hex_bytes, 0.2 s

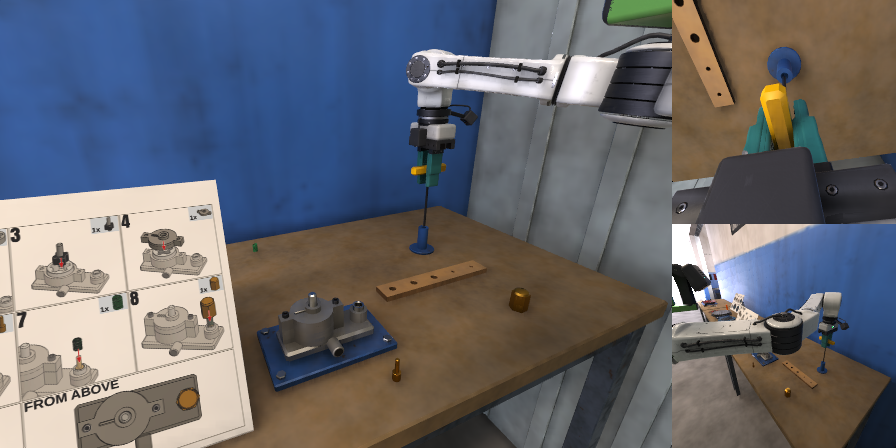R 206 186 731, 0 100 0, -40 0 91, 20. Base. Camera 364, -1 37 93, 100 2 0

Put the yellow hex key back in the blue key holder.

801804824800800800FFC800800800
